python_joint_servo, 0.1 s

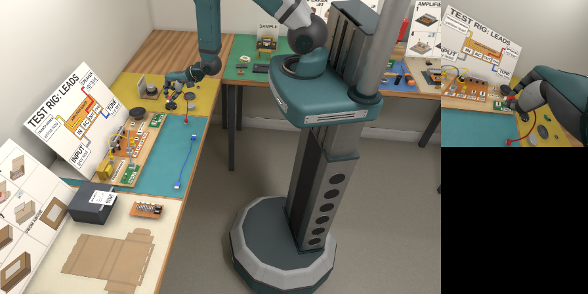R joints 29 47 134 -55 17, 491 -213 1004, 36 0 -93, 70 -65 27, 3, tips 16 34 124, 16 58 126, 7 45 63. Torso joints 830. Base. Camera 425 836 1711, -9 -72 -69, -99 14 -2
arm.servo_j([0.509, 0.815, 2.335, -0.958, 0.290])
arm.gripper.move(0.003)
arm.move_thumb(0.016, 0.034, 0.124)
arm.move_index(0.016, 0.058, 0.126)
arm.move_middle(0.007, 0.045, 0.063)
torso.move(0.830)
base.move(0.000, 0.000, 0.000)

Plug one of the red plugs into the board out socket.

arm.servo_j([0.559, 0.706, 2.291, -0.757, 0.104])
arm.gripper.move(0.000)
arm.move_thumb(0.017, 0.044, 0.121)
arm.move_index(0.018, 0.048, 0.122)
arm.move_middle(0.007, 0.045, 0.064)
